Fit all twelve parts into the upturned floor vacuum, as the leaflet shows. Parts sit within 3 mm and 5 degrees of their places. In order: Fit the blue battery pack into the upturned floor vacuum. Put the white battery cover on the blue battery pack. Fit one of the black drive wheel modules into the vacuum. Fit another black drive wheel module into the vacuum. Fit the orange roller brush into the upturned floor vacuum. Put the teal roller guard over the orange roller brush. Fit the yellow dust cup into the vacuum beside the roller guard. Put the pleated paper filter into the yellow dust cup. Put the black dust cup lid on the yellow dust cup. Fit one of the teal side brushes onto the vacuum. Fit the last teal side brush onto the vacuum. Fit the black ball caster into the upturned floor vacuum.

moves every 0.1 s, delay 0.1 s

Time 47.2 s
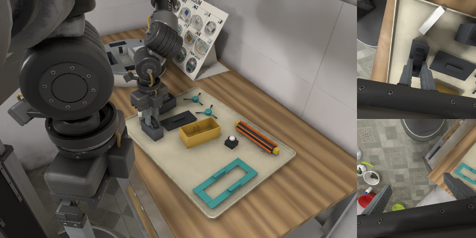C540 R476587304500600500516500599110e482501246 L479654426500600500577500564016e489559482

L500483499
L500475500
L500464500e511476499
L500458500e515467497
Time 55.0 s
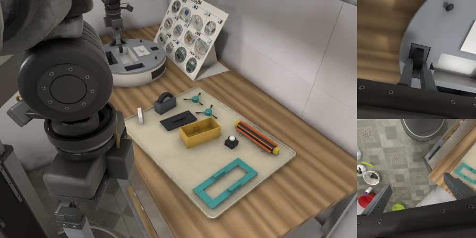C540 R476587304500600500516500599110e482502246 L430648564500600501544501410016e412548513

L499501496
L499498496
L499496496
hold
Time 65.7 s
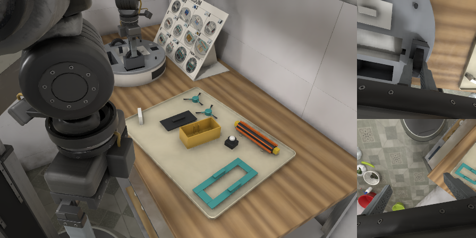C540 R476587304500600500516500599110e481502246 L456636509500600500544500410016e405532514

L501503500
L500504500
L500505500
L499505499
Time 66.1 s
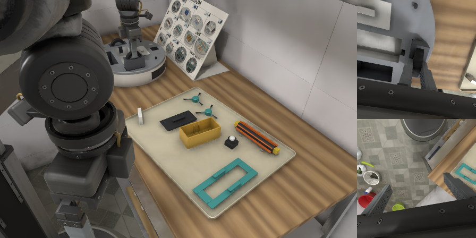C540 R476587304500600500516500599110e481502246 L456637509500600500544500410016e406532514

L500505499
hold
L500501500
hold
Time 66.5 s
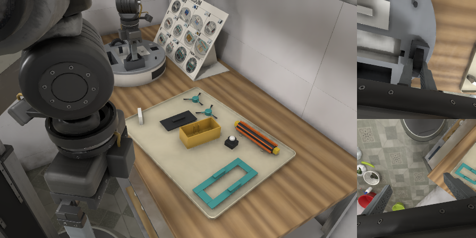C540 R476587304500600500516500599110e481502246 L456639509500600500544500410016e407532514

hold
L500502499
L500505499
L500511499
L501516500
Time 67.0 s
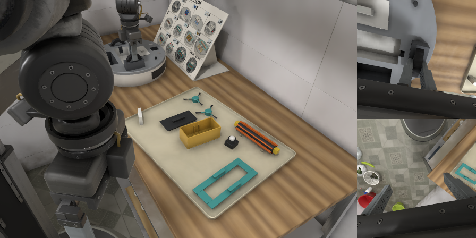C540 R476587304500600500516500599110e481502246 L456640509500600500544500410016e408533514

L500518499
L501516499e507507501
L500513499
L501512499
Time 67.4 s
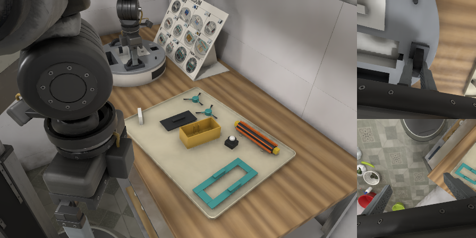C540 R476587304500600500516500599110e481502246 L456646509500600501544501410016e411534515

L500510499
L500509499
L500509500
L501508500
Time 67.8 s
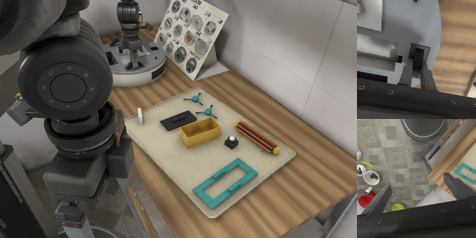C540 R476587304500600500516500599110e481502246 L456649509500600500544500410016e412535515

hold
hold
hold
L501505500
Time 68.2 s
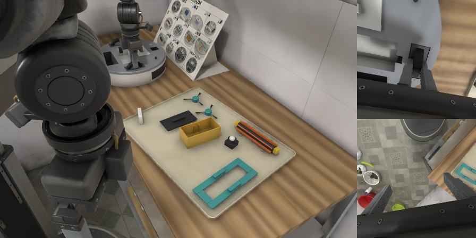C540 R476587304500600500516500599110e481502246 L456649509500600500544500410016e413535515

L501501500
L501499500
L501496500
hold
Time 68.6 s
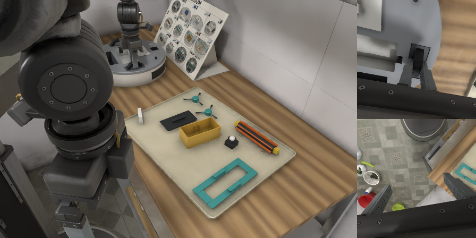C540 R476587304500600500516500599110e481502246 L456649509500600500544500410016e412535515

hold
hold
L500496499500501499537
hold
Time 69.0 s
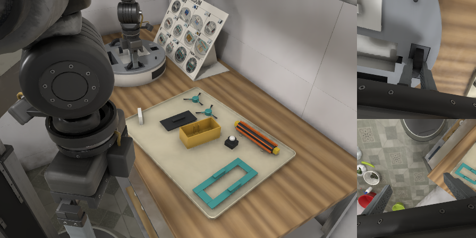C540 R476587304500600500516500599110e481502246 L456649509500600500544500410016e413535515

hold
hold
hold
L500501500
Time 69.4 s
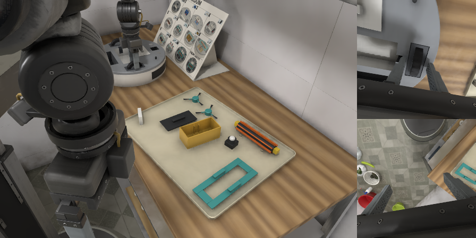C540 R476587304500600500516500599110e481502246 L456647509501600500543499410052e412535515

hold
hold
hold
hold
hold
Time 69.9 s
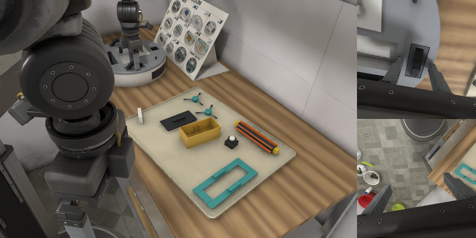C540 R476587304500600500516500599110e481502246 L456648509501600499543499410053e412535515

L500496500
L500491500
L500483499
L500478498500499500500
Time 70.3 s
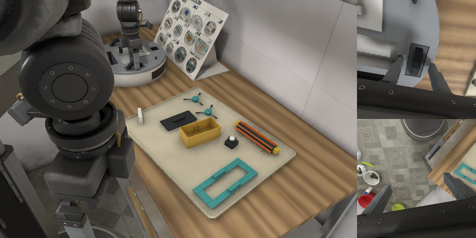C540 R476587304500600500516500599110e481502246 L456646509501600500543499410053e411534515

L504476495500497501500e492496499
L510479491500495501500
L518486485500492501500
L524493480499489501500
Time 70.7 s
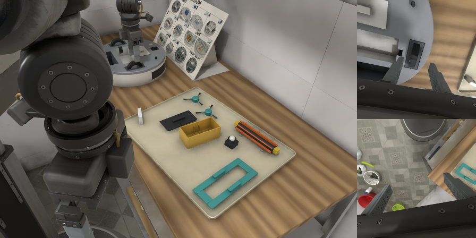C540 R476587304500600500516500599110e481502246 L457638507501600500546499411053e408533514

L530499474499485501500
L535503469499483502500
L539506465499481502500
L542506463499480502500
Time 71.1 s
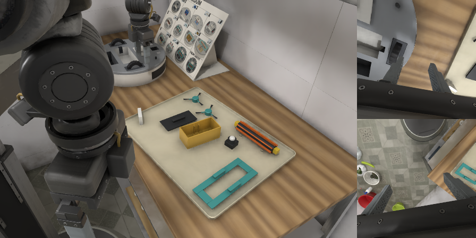C540 R476587304500600500516500599110e481502246 L468637498499600499561499421053e420533516

L542505464499480502500
L543503464499480502500
L542502465500480502500
L542501464500479502500e558500483
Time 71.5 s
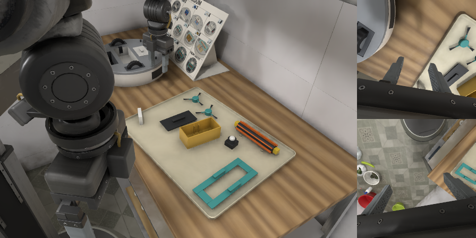C540 R476587304500600500516500599110e481502246 L484639485497600497580501440053e443535514

L541502464500480502500
L542502463499480502500
L541504463500480502500e552502474
L542503463500479502500
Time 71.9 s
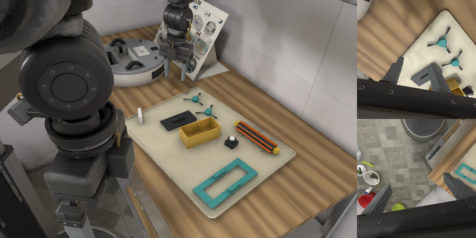C540 R476587304500600500516500599110e482502246 L498639472495600496592503460053e465536506

L542503463500480502500
L541504463500480503500
L541503463500480503500
L543503462500480502500e540505463
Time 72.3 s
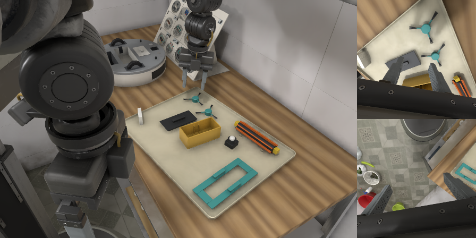C540 R476587304500600500516500599110e482502246 L516641457493600494599506489053e483537494

L543503462500480502500
L542504463501480502500
L541503462501480503500
L541504463501480503500
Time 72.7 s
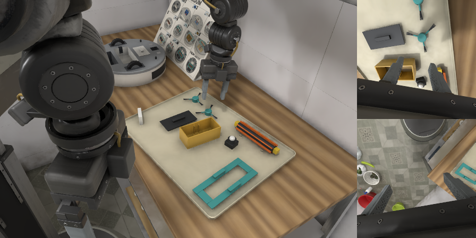C540 R476587304500600500516500599110e481502246 L532642442491599492598510516053e498540480

L542504464501480503500
L541505464501480503500
R500500500 L539506466501481503500
L536507469501483502500
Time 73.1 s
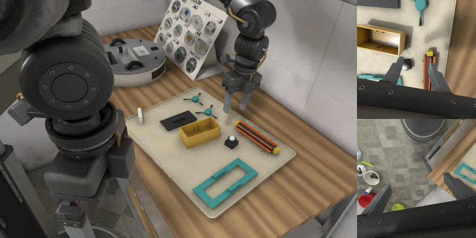C540 R476587304500600500516500599110e481502246 L546644430489599491591513538053e509545460

L532512476501486502500
L528517483501489501500
L522522492501493501500e504525440
L516521499501496500500e498527448
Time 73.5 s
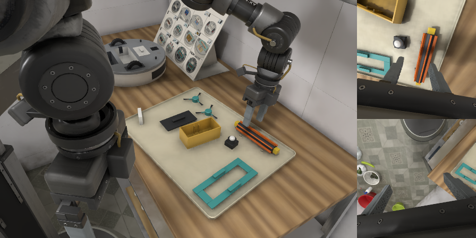C540 R476587304500600500516500599110e481502246 L560649418487599490579517559053e515552437

L511516503501499499500
L508509503
hold
hold
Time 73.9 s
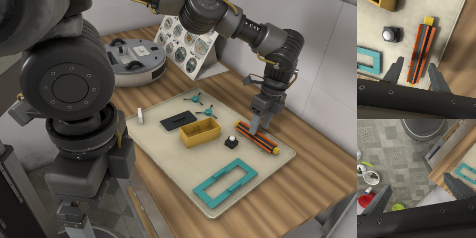C540 R476587304500600500516500599110e481502246 L565654418487599490577516561053e514560421

hold
hold
L499503500
L499506500
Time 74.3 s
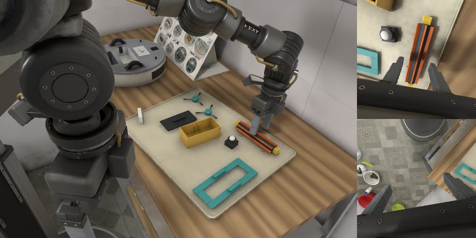C540 R476587304500600500516500599110e481502246 L565655418488599490578516561053e514560421

L498512500
L498515500
L497518499
L499516499
